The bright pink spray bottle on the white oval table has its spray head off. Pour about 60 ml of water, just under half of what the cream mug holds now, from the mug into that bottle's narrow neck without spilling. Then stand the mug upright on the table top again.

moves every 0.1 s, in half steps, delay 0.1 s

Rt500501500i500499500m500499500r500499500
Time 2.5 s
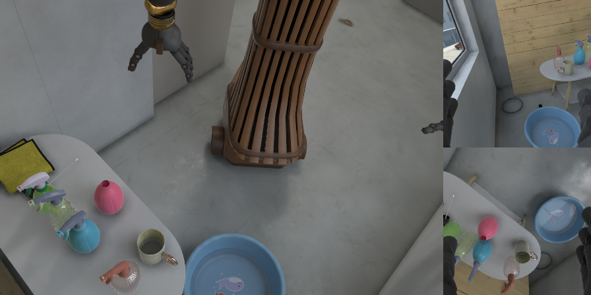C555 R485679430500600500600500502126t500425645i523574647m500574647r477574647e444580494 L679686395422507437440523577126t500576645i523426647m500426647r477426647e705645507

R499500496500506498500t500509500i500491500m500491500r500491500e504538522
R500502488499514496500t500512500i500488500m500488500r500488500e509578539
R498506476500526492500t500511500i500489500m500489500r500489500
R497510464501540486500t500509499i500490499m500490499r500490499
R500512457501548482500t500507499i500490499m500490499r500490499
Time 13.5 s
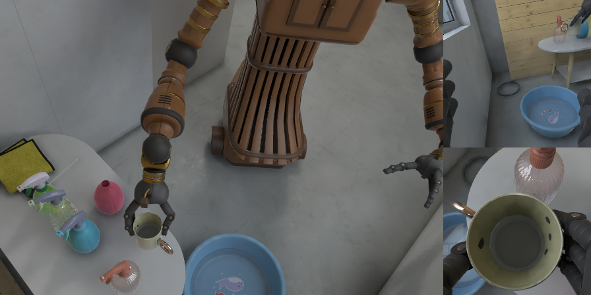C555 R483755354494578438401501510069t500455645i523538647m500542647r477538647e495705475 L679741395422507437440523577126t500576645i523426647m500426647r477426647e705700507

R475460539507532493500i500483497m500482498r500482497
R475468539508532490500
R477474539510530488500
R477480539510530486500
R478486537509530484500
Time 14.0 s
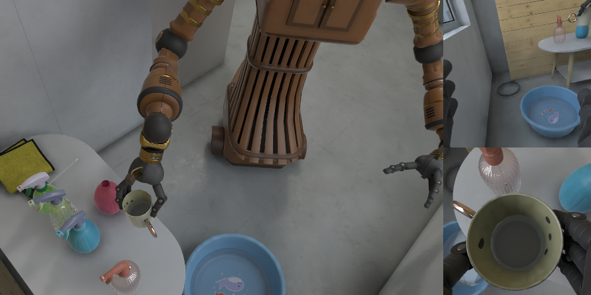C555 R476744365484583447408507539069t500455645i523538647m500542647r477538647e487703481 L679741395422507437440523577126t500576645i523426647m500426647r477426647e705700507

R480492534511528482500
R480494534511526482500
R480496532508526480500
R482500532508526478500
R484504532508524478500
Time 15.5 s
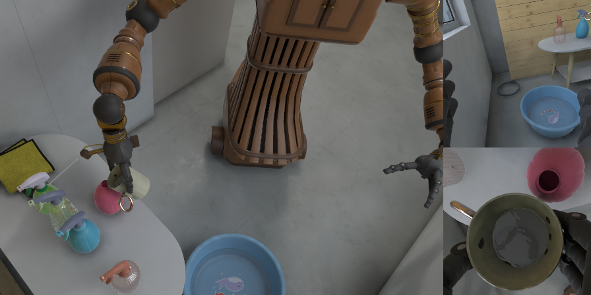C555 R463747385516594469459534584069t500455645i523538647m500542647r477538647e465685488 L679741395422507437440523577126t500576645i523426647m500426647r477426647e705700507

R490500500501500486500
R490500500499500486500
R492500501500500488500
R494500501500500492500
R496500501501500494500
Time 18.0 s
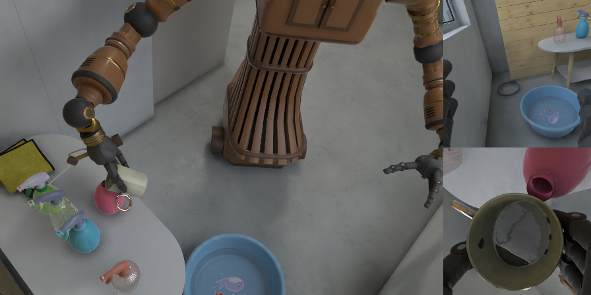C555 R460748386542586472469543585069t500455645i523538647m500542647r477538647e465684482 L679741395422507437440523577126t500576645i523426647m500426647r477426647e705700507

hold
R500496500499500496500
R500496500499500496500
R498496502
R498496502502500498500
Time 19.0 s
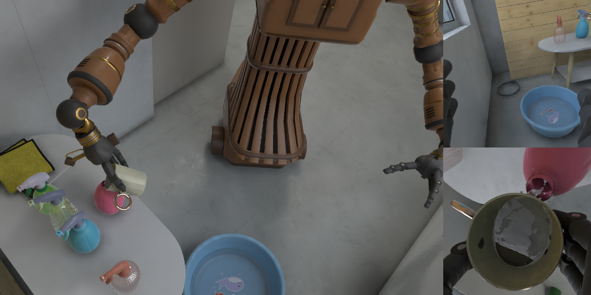C555 R460747386547584473472544585069t500455645i523538647m500542647r477538647e466683479 L679741395422507437440523577126t500576645i523426647m500426647r477426647e705700507

R500498500500500498500
hold
hold
hold
R500496502500500498500
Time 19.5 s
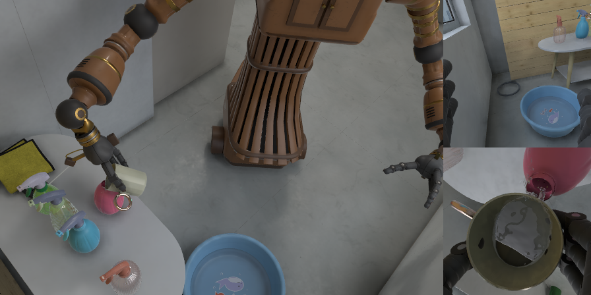C555 R460747386548583473472544585069t500455645i523538647m500542647r477538647e466683479 L679741395422507437440523577126t500576645i523426647m500426647r477426647e705700507

hold
R498498500
hold
R500498500500500498500
hold
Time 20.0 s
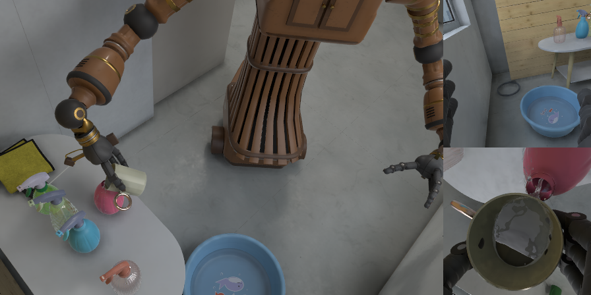C555 R460747386548583473472544585069t500455645i523538647m500542647r477538647e466683479 L679741395422507437440523577126t500576645i523426647m500426647r477426647e705700507

hold
R500496500500500498500
hold
hold
hold
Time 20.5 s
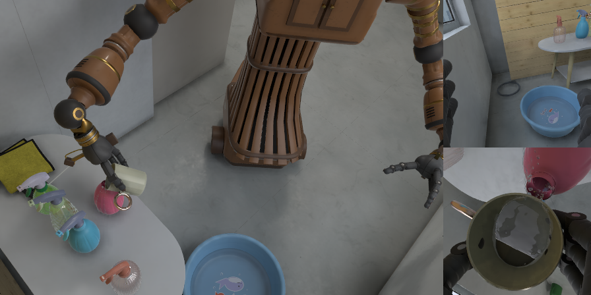C555 R460747386550582472473545585069t500455645i523538647m500542647r477538647e466683479 L679741395422507437440523577126t500576645i523426647m500426647r477426647e705700507

R500498500500500498500
hold
hold
R498496500
hold
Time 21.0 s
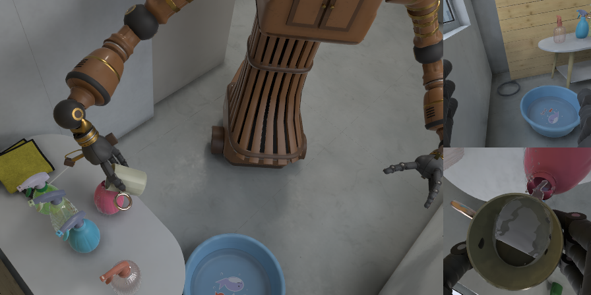C555 R460747386550582472473545585069t500455645i523538647m500542647r477538647e466683478 L679741395422507437440523577126t500576645i523426647m500426647r477426647e705700507

R498498500500500498500
R500498502
hold
R500498500502500498500
hold
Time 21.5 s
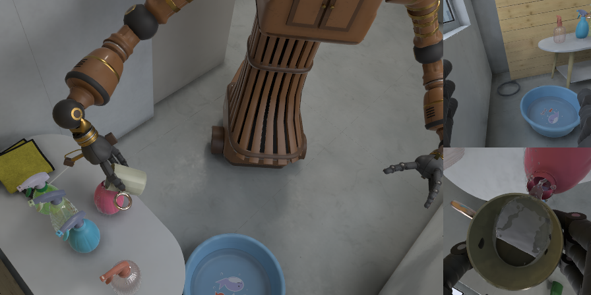C555 R460747386551582472474545585069t500455645i523538647m500542647r477538647e466683478 L679741395422507437440523577126t500576645i523426647m500426647r477426647e705700507

R500498500
hold
hold
R500498502500500498500
hold
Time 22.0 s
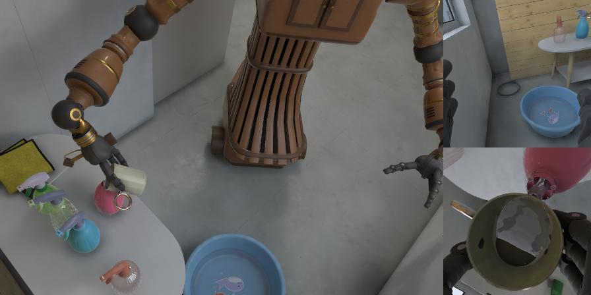C555 R460747386552581473474545586069t500455645i523538647m500542647r477538647e466683477 L679741395422507437440523577126t500576645i523426647m500426647r477426647e705700507

hold
hold
hold
R498496500
R498496500500500498500
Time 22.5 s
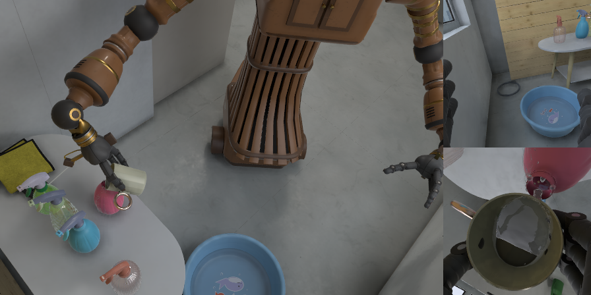C555 R460747386552581473475545586069t500455645i523538647m500542647r477538647e466683477 L679741395422507437440523577126t500576645i523426647m500426647r477426647e705700507

hold
R500498500499500496500
hold
hold
hold
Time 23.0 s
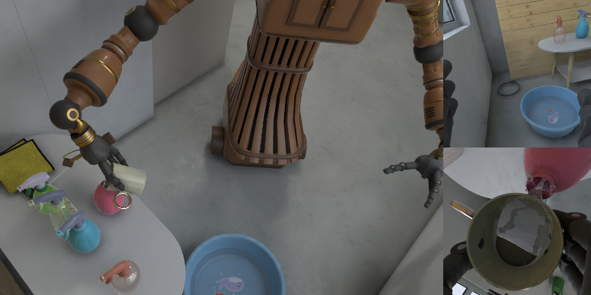C555 R459746386554580473476546585069t500455645i523538647m500542647r477538647e466683477 L679741395422507437440523577126t500576645i523426647m500426647r477426647e705700507

hold
R500496500500500498500
hold
R498498500
hold
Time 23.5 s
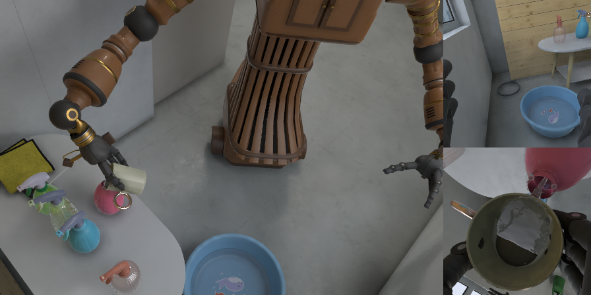C555 R459746386555579473476546585069t500455645i523538647m500542647r477538647e466683476 L679741395422507437440523577126t500576645i523426647m500426647r477426647e705700507

R500498500502500498500
hold
R500498500500500498500
hold
hold
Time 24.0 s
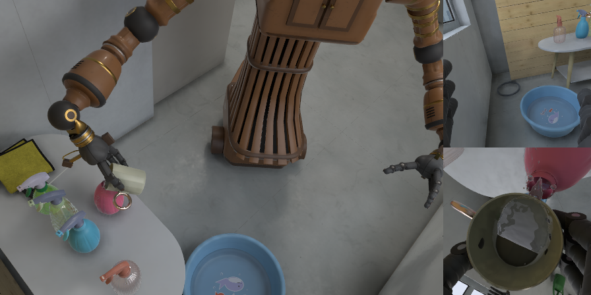C555 R459746386556579473477546586069t500455645i523538647m500542647r477538647e466683475 L679741395422507437440523577126t500576645i523426647m500426647r477426647e705700507

R500498500500500498500
hold
hold
hold
R498496502500500498500
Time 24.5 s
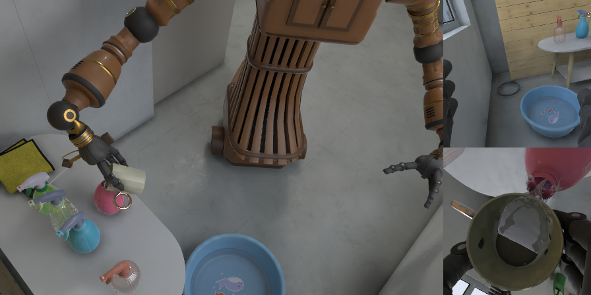C555 R459746385556578473477546585069t500455645i523538647m500542647r477538647e467683475 L679741395422507437440523577126t500576645i523426647m500426647r477426647e705700507

hold
hold
R500498500500500498500
hold
hold
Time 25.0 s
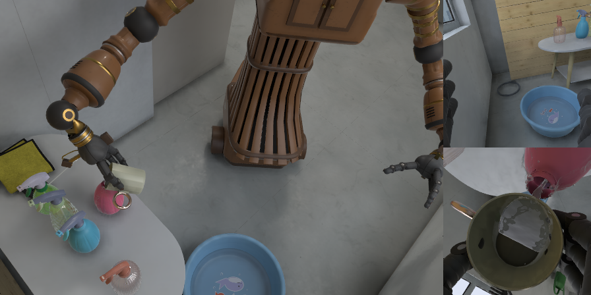C555 R459746386557577473477547585069t500455645i523538647m500542647r477538647e466683475 L679741395422507437440523577126t500576645i523426647m500426647r477426647e705700507

R500498500500500498500
hold
R500498500
R500498500502500498500
hold
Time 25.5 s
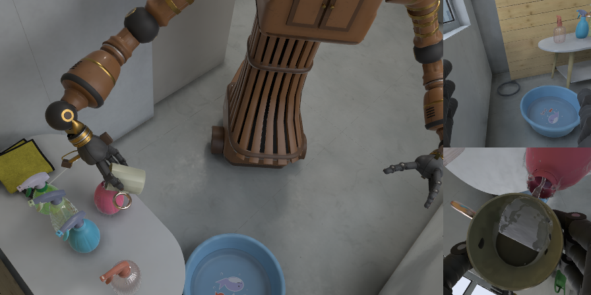C555 R459746386558577473478547585069t500455645i523538647m500542647r477538647e467683474 L679741395422507437440523577126t500576645i523426647m500426647r477426647e705700507

hold
hold
R498496500500500498500
hold
R500498500
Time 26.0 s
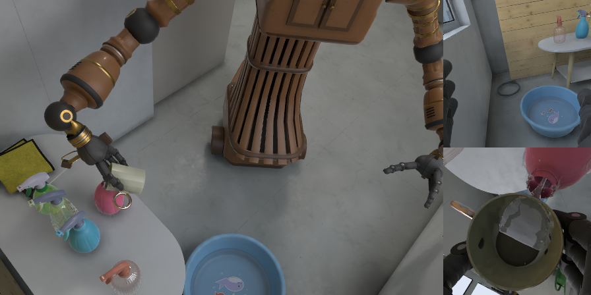C555 R459746386559576473479547586069t500455645i523538647m500542647r477538647e467682473 L679741395422507437440523577126t500576645i523426647m500426647r477426647e705700507

hold
R502500502499500506500
R504502501498500513500
R506504501499500518500
R506504501500500522500
